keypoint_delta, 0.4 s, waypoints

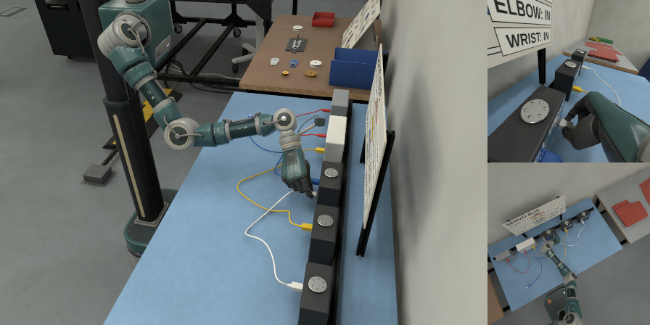R 175 790 836, 42 89 -16, -24 -6 -97, 1, tips 13 38 123, 15 62 125, 6 45 63, -10 43 56, -22 41 51. Base. Camera 845, -2 63 78, 100 3 0

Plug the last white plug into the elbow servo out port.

R508501502502498497504499506t507535481i509461478m500500500r500500500l500500500
